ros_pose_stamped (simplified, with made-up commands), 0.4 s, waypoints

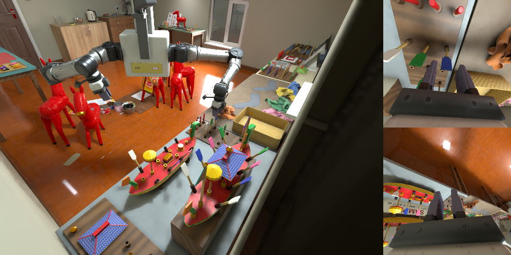R 473 -158 1080, -13 24 -96, -99 -14 10, 20. L 333 471 883, 0 0 -100, -77 64 0, 41. Base. Camera 1337 208 1552, -78 8 -62, 6 100 4
right_pose: {position: {x: 0.4727, y: -0.1575, z: 1.0795}, orientation: {x: -0.744, y: 0.654, z: 0.130, w: 0.049}}
right_gripper: {position: 0.0196}
left_pose: {position: {x: 0.3327, y: 0.4714, z: 0.8829}, orientation: {x: 0.425, y: -0.905, z: 0.001, w: 0.001}}
left_gripper: {position: 0.0413}
base: {forward: 0.0000, left: 0.0000, turn_left: 0.000}

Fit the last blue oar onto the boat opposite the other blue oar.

right_pose: {position: {x: 0.4730, y: -0.1574, z: 1.0795}, orientation: {x: -0.744, y: 0.654, z: 0.130, w: 0.049}}
right_gripper: {position: 0.0202}
left_pose: {position: {x: 0.3329, y: 0.4714, z: 0.8503}, orientation: {x: 0.425, y: -0.905, z: 0.001, w: 0.001}}
base: {forward: -0.0001, left: 0.0001, turn_left: 0.000}
